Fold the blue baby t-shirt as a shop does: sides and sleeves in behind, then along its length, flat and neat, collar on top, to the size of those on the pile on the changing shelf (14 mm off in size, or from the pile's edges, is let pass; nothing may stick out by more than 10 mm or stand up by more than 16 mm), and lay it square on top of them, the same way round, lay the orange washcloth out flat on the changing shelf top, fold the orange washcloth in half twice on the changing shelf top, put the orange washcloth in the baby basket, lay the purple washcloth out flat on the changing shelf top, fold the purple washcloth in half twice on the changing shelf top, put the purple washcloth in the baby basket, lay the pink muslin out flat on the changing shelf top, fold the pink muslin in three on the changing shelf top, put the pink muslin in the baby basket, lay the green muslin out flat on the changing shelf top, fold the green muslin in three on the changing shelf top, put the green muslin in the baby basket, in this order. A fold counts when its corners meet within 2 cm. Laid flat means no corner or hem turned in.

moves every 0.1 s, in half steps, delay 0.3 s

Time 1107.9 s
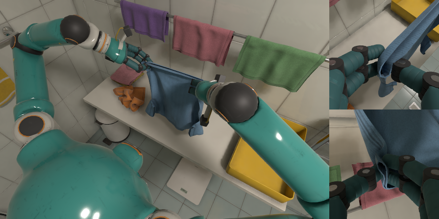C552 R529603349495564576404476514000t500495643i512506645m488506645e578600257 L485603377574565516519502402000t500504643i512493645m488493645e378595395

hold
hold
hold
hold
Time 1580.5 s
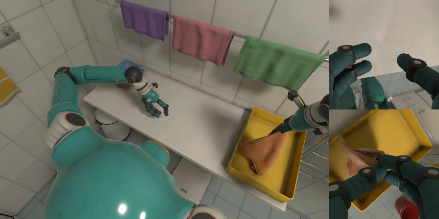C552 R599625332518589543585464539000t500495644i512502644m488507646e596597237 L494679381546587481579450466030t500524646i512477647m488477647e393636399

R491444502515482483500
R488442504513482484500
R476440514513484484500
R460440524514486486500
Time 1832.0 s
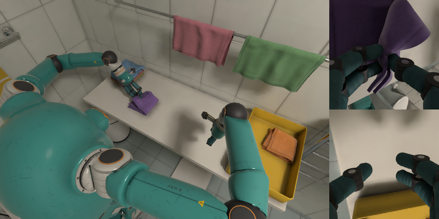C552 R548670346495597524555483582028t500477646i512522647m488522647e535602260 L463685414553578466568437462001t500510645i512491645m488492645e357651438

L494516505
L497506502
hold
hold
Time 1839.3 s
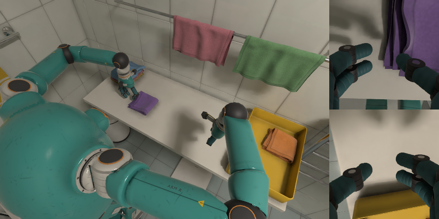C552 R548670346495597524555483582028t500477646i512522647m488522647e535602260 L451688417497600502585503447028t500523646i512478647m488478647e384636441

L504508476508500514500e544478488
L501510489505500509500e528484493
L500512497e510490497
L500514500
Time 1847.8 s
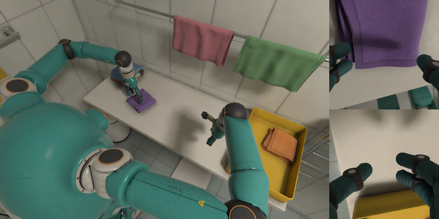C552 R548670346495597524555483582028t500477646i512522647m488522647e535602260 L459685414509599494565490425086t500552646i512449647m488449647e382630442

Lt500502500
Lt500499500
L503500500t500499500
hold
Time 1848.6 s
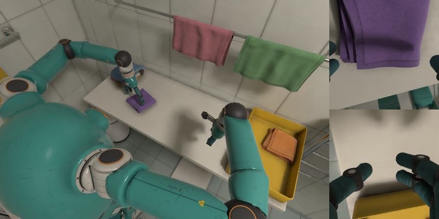C552 R548670346495597524555483582028t500477646i512522647m488522647e535602260 L459685414508599494565490425112t500565645i512436647m488436647e383630442

L492506522498502501500t500489500i500511500m500511500
L493508521t500491500i500513500m500512500
L494508518498504501500t500494500i500513500m500512500
L494508518t500495500i500512500m500512500
L496508514500502503500t500494500i500512500m500512500
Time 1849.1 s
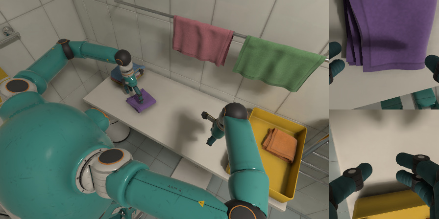C552 R548670346495597524555483582028t500477646i512522647m488522647e535602260 L458686417508599494564490424095t500557645i512444646m488445646e381631442

L496508511500502503500t500493500i500512500m500512500
L498510507498504501500t500491500i500512500m500512500
L498510504t500491500i500512500m500512500
L498510501500502500500t500489500i500512500m500512500
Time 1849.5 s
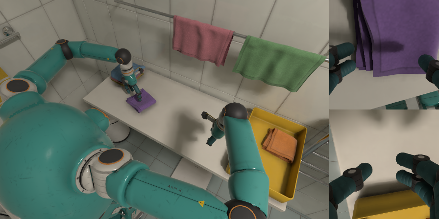C552 R548670346495597524555483582028t500477646i512522647m488522647e535602260 L456688421507600493563490423073t500549645i512459646m488459647e379631442

L500510500t500488500i500512500m500511500
L500512500t500488500i500505500m500505500
L500512500t500488500i500505500m500504500
L500514500t500494500i500501500m500501500
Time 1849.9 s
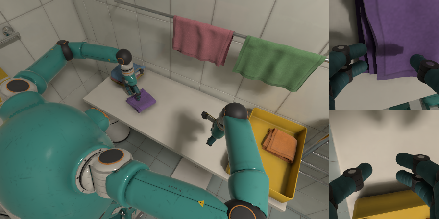C552 R548670346495597524555483582028t500477646i512522647m488522647e535602260 L456690422506599492561490421048t500538645i512474646m488474647e379632442

L500512500t500497499i500505499m500506499
L500508500t500497500i500501500m500502500
Lt500497499i500502499m500502499
Lt500491497i500505498m500505498
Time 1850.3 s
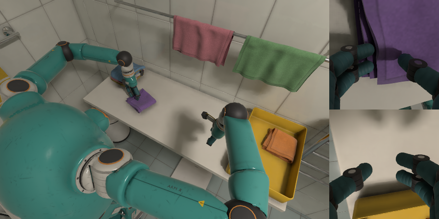C552 R548670346495597524555483582028t500477646i512522647m488522647e535602260 L456692422506599492561490421027t500524645i512481647m488480647e379634442

Lt500500501i500500501m500501500
Lt500496500i500503500m500503500
Lt500492497i500507498m500507498
L498500501t500490496i500508497m500508497
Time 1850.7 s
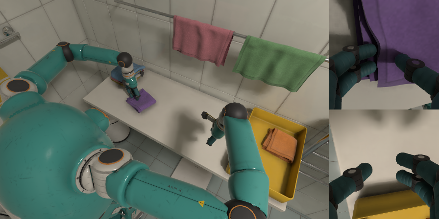C552 R548670346495597524555483582028t500477646i512522647m488522647e535602260 L456693422506599492561490421017t500518644i512485645m488485645e379634442

Lt500495499i500504499m500505499
Lt500507504i500492503m500491503
Li500491503m500490503
hold
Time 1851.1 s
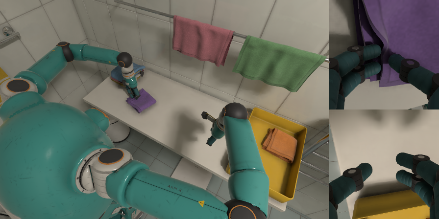C552 R548670346495597524555483582028t500477646i512522647m488522647e535602260 L456693422506599492561490421003t500511642i512490644m488491644e379634442

hold
L502500499t500499500i500501500m500501500
L502500499499500498500t500498500i500502500m500503500
L502500499496500498500t500495498i500503499m500503499
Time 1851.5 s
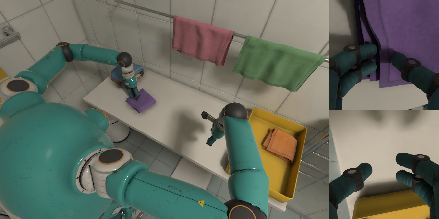C552 R548670346495597524555483582028t500477646i512522647m488522647e535602260 L456693422506599492561490421018t500518646i512483647m488483646e379634442

L500500497496500498500t500491497i500506498m500506498
L502500496t500489496i500508497m500508497
L503500498498500497500m500506498
L503500498t500495498i500505499m500504499
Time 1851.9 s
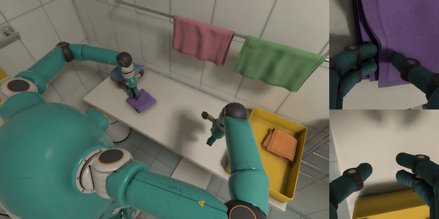C552 R548670346495597524555483582028t500477646i512522647m488522647e535602260 L456693422507599490561488422013t500515645i512485646m488485646e378635442

L502500499498500497500i500504500m500503500
L502500496t500497500
L502500496496500498500t500497500m500503500
L503500498i500503499m500503499
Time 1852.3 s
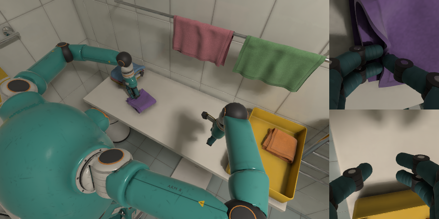C552 R548670346495597524555483582028t500477646i512522647m488522647e535602260 L457693421509599489561486422000t500506642i512491644m488491644e378635442

L503500498496500498500t500497499i500504499m500504499
L502502499499500498500t500497499
L500502500t500497499i500504499
Lt500497499i500504499
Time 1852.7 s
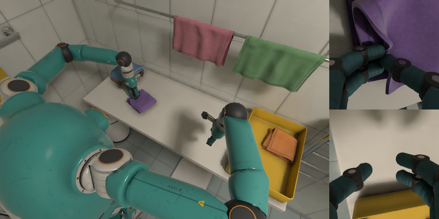C552 R548670346495597524555483582028t500477646i512522647m488522647e535602260 L457693420510599487560483422000t500504642i512493645m488493644e377635442

Lm500502500
Lt500496499
Li500504498m500503499
hold
Lt500496498i500505498m500503499
Lm500503499
hold
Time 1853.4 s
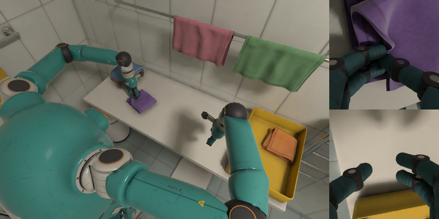C552 R548670346495597524555483582028t500477646i512522647m488522647e535602260 L457693420511598486560483422000t500503642i512495645m488496644e377636442

Lm500503499
hold
Lt500496498
L498500501499500498500t500497499i500504499m500502499
L497500505496500498500t500501500i500501500m500499500
L495498507496500498500t500508503i500494502m500493502
L495496507498500497500t500510503i500492502m500492502
L497494505498500497500t500513503i500490502m500491502
L497494505496500498500i500494500m500494501
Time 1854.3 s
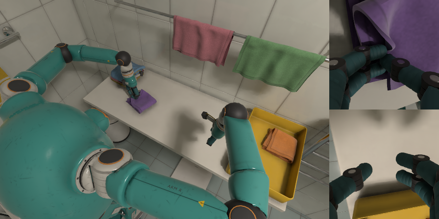C552 R548670346495597524555483582028t500477646i512522647m488522647e535602260 L457693421512598484560480423000t500505643i512494645m488494645e376636442

L497488502t500504500
L498480501m500498500
L500472500i500499500
L500470500
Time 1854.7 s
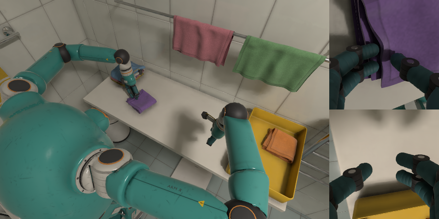C552 R548670346495597524555483582028t500477646i512522647m488522647e535602260 L456691422513598482560478423015t500517646i512485646m488485647e374635443

L501472502506512501500t500503500i500497500m500497500
L505478503512532498500
L509484505517546496500t500504500i500495500m500496500
L513488507517550496500m500497500
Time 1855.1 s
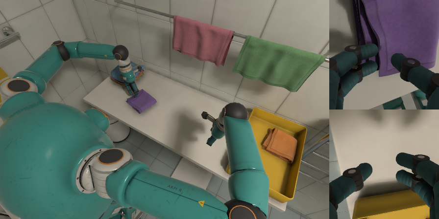C552 R548670346495597524555483582028t500477646i512522647m488522647e535602260 L456685422512598483557479421017t500518646i512484646m488484647e374632443

L517488509517552496500t500504500i500496500m500495500
L519490511519552498500i500497500
L518494513519550498500t500504500i500496500m500495500
L519496511517550496500t500503500m500497500
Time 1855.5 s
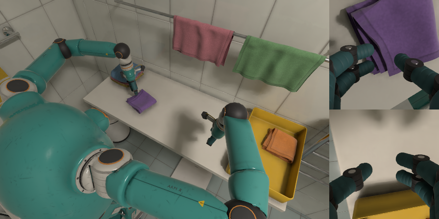C552 R548670346495597524555483582028t500477646i512522647m488522647e535602260 L459682424511599491525489404025t500522646i512479646m488480647e378630443

L517498512516554498500i500497500m500498500
L516498510515560503500
L517500509513564507500t500501500m500499500
L517500509513566510500
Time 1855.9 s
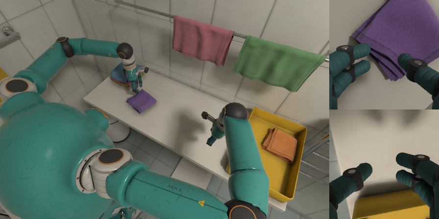C552 R548670346495597524555483582028t500477646i512522647m488522647e535602260 L463681427512599500486502401033t500526646i512475646m488475647e382628442

L516502510513566510500t500501500
L516502510513566510500
L513502507511552507500
L507502502505526503500
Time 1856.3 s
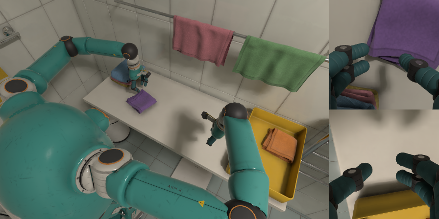C552 R548670346495597524555483582028t500477646i512522647m488522647e535602260 L466682429507600506441509420035t500527646i512474646m488474647e388626441

hold
hold
hold
L499516506495494504500t500497499i500502499m500502499
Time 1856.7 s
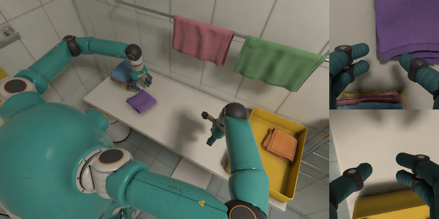C552 R548670346495597524555483582028t500477646i512522647m488522647e535602260 L468682430505599509423510437036t500527646i512474646m488474647e391625440

L502532512489490506500t500494498i500504499m500505499
L503536510486488508500t500499500i500500501m500501500
L503530508488490507500t500497500i500502500m500503500
L501526504492494503500t500500501i500501501m500501501
L501522502t500498500i500503500m500502500
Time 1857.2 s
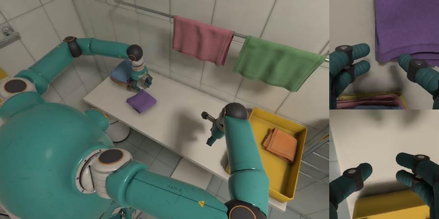C552 R548670346495597524555483582028t500477646i512522647m488522647e535602260 L468685431503600506426506433031t500524645i512476646m488476646e392627440

L501518502t500501500i500501500m500499500
L500516500t500501500m500499500
L500512500
L500508500
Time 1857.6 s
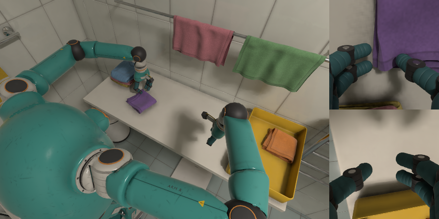C552 R548670346495597524555483582028t500477646i512522647m488522647e535602260 L468691432499600500429499430027t500522645i512478647m488478647e394631439

hold
hold
hold
L499500498t500499500i500501500m500502500
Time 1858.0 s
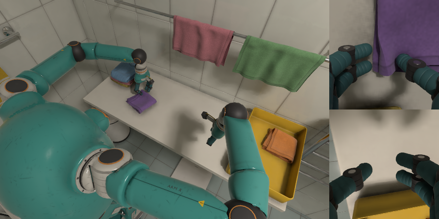C552 R548670346495597524555483582028t500477646i512522647m488522647e535602260 L468693432499600500429499430029t500523645i512478646m488478647e394632439

L498500497t500495499i500504499m500504499
L496500498498500501500t500499500i500501500m500501500
Lt500496499i500504499m500504499
L499500498t500499501i500502501m500502501
L498500497t500499500i500501500m500501500
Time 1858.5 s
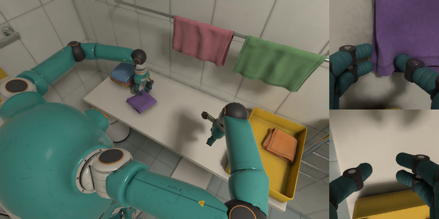C552 R548670346495597524555483582028t500477646i512522647m488522647e535602260 L468694431499600499429499430024t500521645i512480646m488480646e394632439

L498500497t500495499i500504499m500504499
L498500497t500498500i500501500m500501500
L498500497t500498500i500502500m500503500
L496500498t500494498i500506499m500506499
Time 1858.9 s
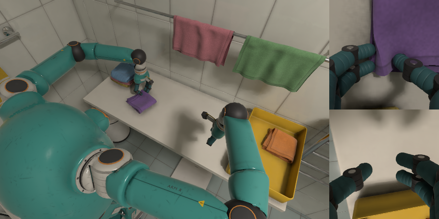C552 R548670346495597524555483582028t500477646i512522647m488522647e535602260 L468694431499600499429498430020t500519645i512482646m488482646e393632439

Lt500489496i500510497m500510497
L498500497t500490496m500509497
L498500497498500501500t500493498i500507498m500507498
L498500497t500494498
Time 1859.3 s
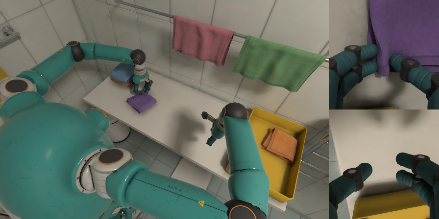C552 R548670346495597524555483582028t500477646i512522647m488522647e535602260 L467694430499600499429499430007t500512643i512488645m488488645e393632439

hold
L499502498t500493498i500506498m500506498
L498502497502500499500
hold
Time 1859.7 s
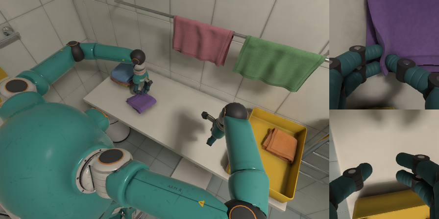C552 R548670346495597524555483582028t500477646i512522647m488522647e535602260 L466693430498600498429498430002t500510643i512490645m488490645e393632439

L497500500t500493497m500507498
L497500500i500507498
hold
Lm500508497
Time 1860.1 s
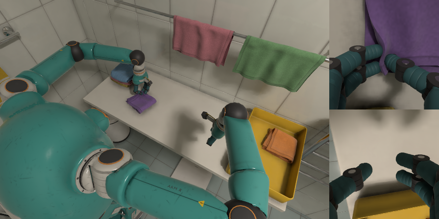C552 R548670346495597524555483582028t500477646i512522647m488522647e535602260 L466693430499600499429499430002t500509643i512490645m488490645e392632440

Lt500492497
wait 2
L500496497i500507497
L500490497
L502488499
L502488499
L503488498
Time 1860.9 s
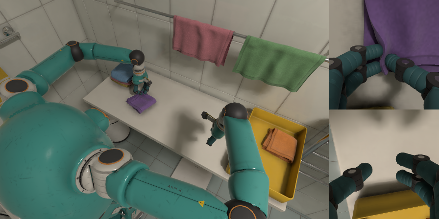C552 R548670346495597524555483582028t500477646i512522647m488522647e535602260 L466693429499600499429498430002t500509644i512491645m488491646e392632440

L502488499
L502492499
hold
hold
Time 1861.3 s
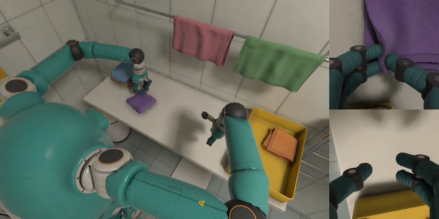C552 R548670346495597524555483582028t500477646i512522647m488522647e535602260 L466690429499600499429499430001t500509644i512491645m488491646e392630440

hold
L506492498
L511486494
L514482492
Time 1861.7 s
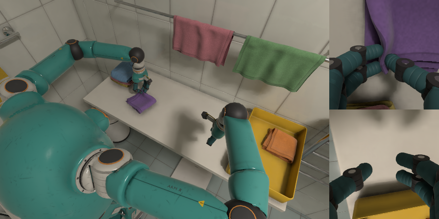C552 R548670346495597524555483582028t500477646i512522647m488522647e535602260 L466689429499600499429499430001t500509644i512491645m488491646e392630440

L514482492
L513480494
L510480497
L509482498
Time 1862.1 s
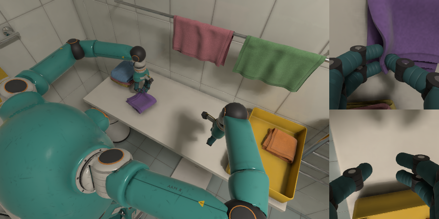C552 R548670346495597524555483582028t500477646i512522647m488522647e535602260 L469686427499600499429499430001t500509644i512491645m488491646e395628439

L507480499
L508478501
L510476503
L508482504
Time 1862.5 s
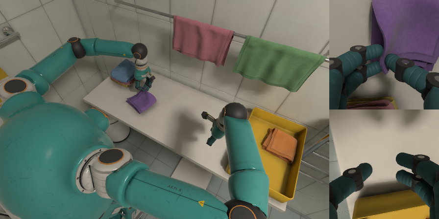C552 R548670346495597524555483582028t500477646i512522647m488522647e535602260 L471682427499600499429499430001t500509644i512491645m488491646e397626438

L505486506
L501496507
L495504509
L489514512
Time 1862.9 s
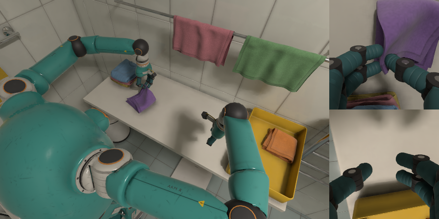C552 R548670346495597524555483582028t500477646i512522647m488522647e535602260 L472678427499600499429498430001t500509644i512491645m488491646e398624438

L487518513
L486522511
L486522511
L486522508
